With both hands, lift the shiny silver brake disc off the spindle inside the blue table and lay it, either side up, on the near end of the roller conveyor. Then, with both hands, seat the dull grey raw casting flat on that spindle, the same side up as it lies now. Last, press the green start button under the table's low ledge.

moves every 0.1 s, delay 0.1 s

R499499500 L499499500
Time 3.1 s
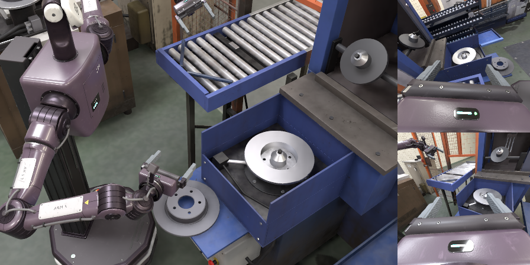C546 R481754472543518588590499456110e373756420 L500742638552536422416535460110e383723673

R499500500 L502501496
R500501500 L508504490502500500500
R501502501501501500500 L516507484503501501500
R502502501501501501497 L522509478504501501500
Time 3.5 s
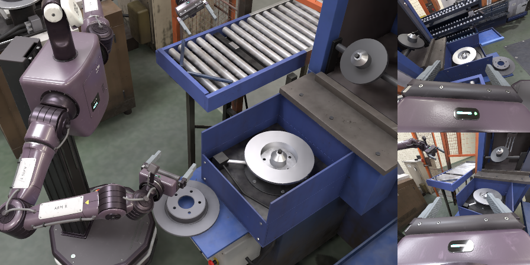C546 R481755472543517588590499456110e373756420 L503744635552537423415535460110e385723673

R503504502501501501500 L527512472505501501500
R504504502501502501500 L529515466505501501500
R504505503501502502500 L529517462504501501500
R504506503501502502497 L527517460504501500500
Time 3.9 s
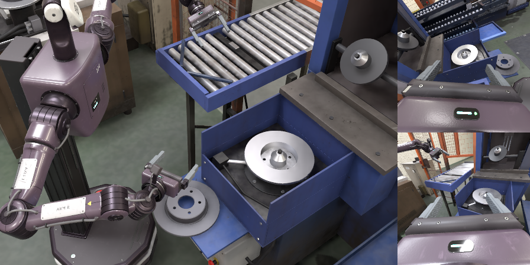C546 R483757473545517588589501454107e374757420 L516750622549544425414536465110e399724676

R506506503502502501500 L524518459503501500500
R506506504502502502500 L522519457502501500500
R507507504502502502500 L520519456
R508508504502503502495 L518520456
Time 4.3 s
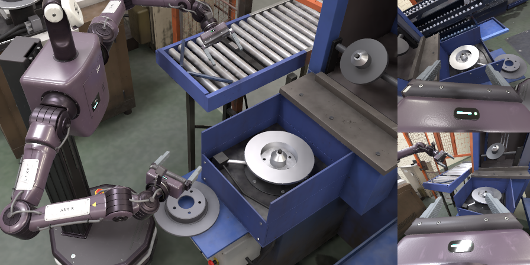C546 R487760475547516587587505452104e375758420 L527759603547547425413537468110e417731675

R510509505502503503500 L515520455500499500500
R512510506503503503496 L513520454499498500500
R514513506504504504500 L512521454497498500500e529517486
R516515507504506505495 L510521454495497500497e527517485
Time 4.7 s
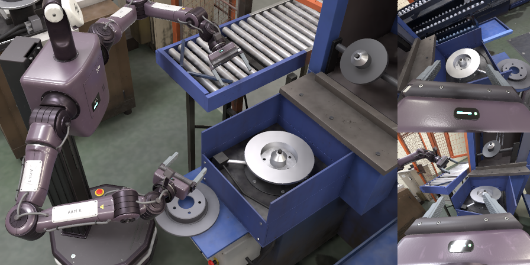C546 R492765477550515585585512448095e378761421 L535768583548546425413536466110e432740671

R521518510505507506500 L509521454493494500500e524520484
R526522512506508507493 L507522454491492501500e521523483
R531527514507509508500 L506520459490491500500e517522484
R535531515508511510494 L505517466489490499500e512523485
